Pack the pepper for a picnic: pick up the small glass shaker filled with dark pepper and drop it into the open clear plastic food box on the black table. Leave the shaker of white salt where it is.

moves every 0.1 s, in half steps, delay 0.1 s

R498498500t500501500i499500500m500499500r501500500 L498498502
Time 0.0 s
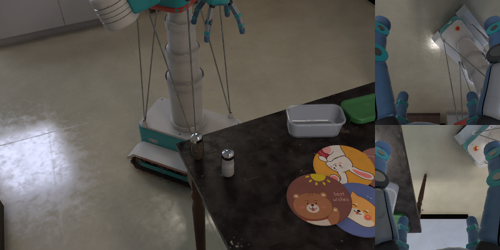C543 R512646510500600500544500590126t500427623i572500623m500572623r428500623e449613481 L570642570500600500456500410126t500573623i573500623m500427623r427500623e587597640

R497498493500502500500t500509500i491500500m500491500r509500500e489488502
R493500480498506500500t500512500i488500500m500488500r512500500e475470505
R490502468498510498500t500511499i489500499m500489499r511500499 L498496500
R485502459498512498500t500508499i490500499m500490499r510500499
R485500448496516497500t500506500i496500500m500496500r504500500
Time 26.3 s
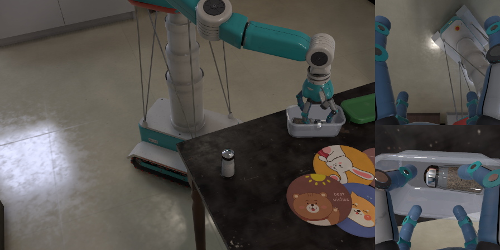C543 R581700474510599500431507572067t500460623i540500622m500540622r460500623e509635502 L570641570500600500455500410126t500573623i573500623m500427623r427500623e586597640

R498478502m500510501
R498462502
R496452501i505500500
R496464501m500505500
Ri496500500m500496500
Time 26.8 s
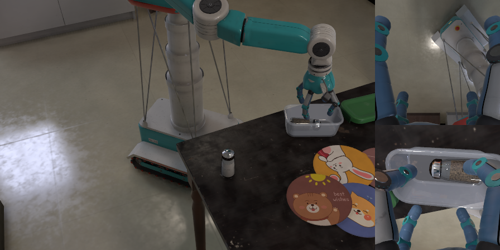C543 R580692474511599500431508572075t500460623i548500623m500548624r460500623e507633499 L570641570500600500455500410126t500573623i573500623m500427623r427500623e586597640

Ri493500500m500493500
Ri493500500m500493500
R498494502t500494500i501500500m500501500r494500500
R496480501t500485500i512500500m500512500r485500500
R494464501t500478500i521500500m500521500r478500500
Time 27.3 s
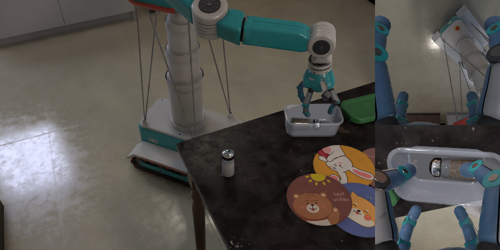C543 R580692474510599500431507572074t500456623i544500624m500544624r457500624e507632499 L570641570500600500455500410126t500573623i573500623m500427623r427500623e586597640

R489450502t500475500i525500500m500525500r474500500
R483442505t500484500i519500499m500519499r481500499e479486484
R474436507
R466436508t500496499
R460438509
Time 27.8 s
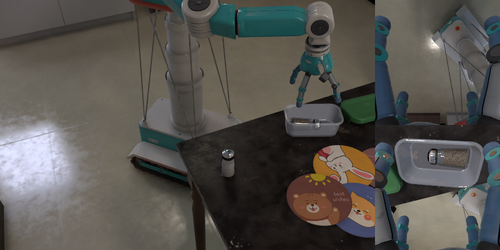C543 R576677475511599499431508572126t500429624i572500623m500572623r428500623e501628494 L570641570500600500456500410126t500573623i573500623m500427623r427500623e587597640

R457438510t500498500i501500500r499500500
R455444512
R455452510
R462462507
R470470507
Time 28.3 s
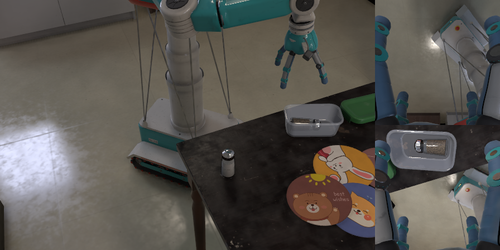C543 R564663477511599499431508572126t500427623i573500623m500572623r427500623e489623487 L570642570500600500455500410126t500573623i573500623m500427623r427500623e587597640

R483482505
hold
hold
hold
hold
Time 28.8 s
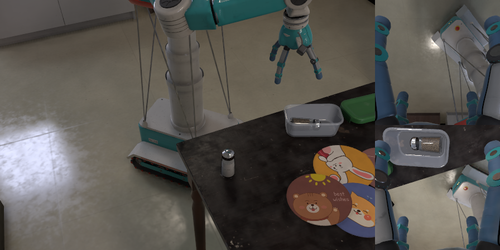C543 R562661478510599500431507572126t500427623i573500623m500572623r427500623e485622485 L570642570500600500456500410126t500573623i573500623m500427623r427500623e587597640

hold
hold
hold
hold
hold
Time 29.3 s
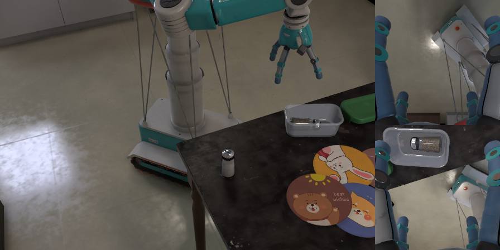C543 R562660478510599500431507572126t500427623i573500623m500572623r427500623e485622485 L570642570500600500455500410126t500573623i573500623m500427623r427500623e587597640

hold
hold
hold
hold
hold
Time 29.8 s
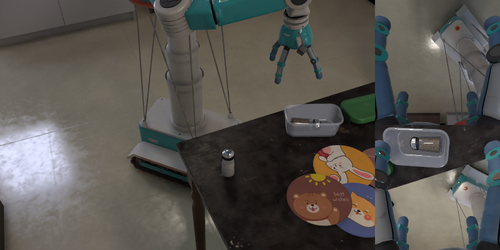C543 R562660478510599500431507572126t500427623i573500623m500572623r427500623e485622485 L570641570500600500455500410126t500573623i573500623m500427623r427500623e587597640

done
